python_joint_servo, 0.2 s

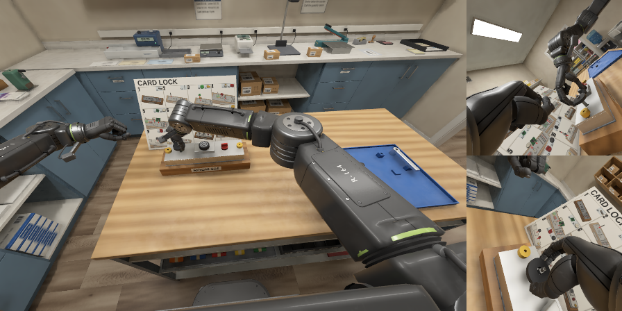R joints 85 -5 -93 61 64 -54 38, 597 164 115, 2 0 -100, 81 58 1, 40, tips 13 14 105, 20 67 106, 5 66 105, -8 36 47, -19 35 43. L joints 78 59 -92 57 -4 68 76, 598 321 170, 29 -62 -73, -24 69 -68, 0, tips 29 -54 85, 17 -35 54, 4 -34 54, -8 -32 49, -19 -32 46. Torso joints 784. Base. Head -5 48. Camera 133 -4 552, 66 -6 -75, -9 -100 0
right.servo_j([1.489, -0.080, -1.627, 1.061, 1.119, -0.937, 0.671])
right.gripper.move(0.040)
right.move_thumb(0.013, 0.014, 0.105)
right.move_index(0.020, 0.067, 0.106)
right.move_middle(0.005, 0.066, 0.105)
right.move_ring(-0.008, 0.036, 0.047)
right.move_little(-0.019, 0.035, 0.043)
left.servo_j([1.362, 1.029, -1.606, 0.988, -0.067, 1.190, 1.326])
left.gripper.move(0.000)
left.move_thumb(0.029, -0.054, 0.085)
left.move_index(0.017, -0.035, 0.054)
left.move_middle(0.004, -0.034, 0.054)
left.move_ring(-0.008, -0.032, 0.049)
left.move_little(-0.019, -0.032, 0.046)
torso.move(0.784)
base.move(0.000, 0.000, 0.000)
head.move(-0.086, 0.838)

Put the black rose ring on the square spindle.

right.servo_j([1.473, -0.082, -1.634, 1.054, 1.107, -0.925, 0.674])
right.gripper.move(0.024)
right.move_thumb(0.013, 0.022, 0.104)
right.move_index(0.019, 0.063, 0.105)
right.move_middle(0.005, 0.062, 0.104)
right.move_ring(-0.009, 0.036, 0.047)
right.move_little(-0.018, 0.035, 0.043)
left.move_thumb(0.029, -0.055, 0.085)
left.move_index(0.017, -0.035, 0.053)
left.move_ring(-0.008, -0.032, 0.050)
left.move_little(-0.018, -0.031, 0.046)
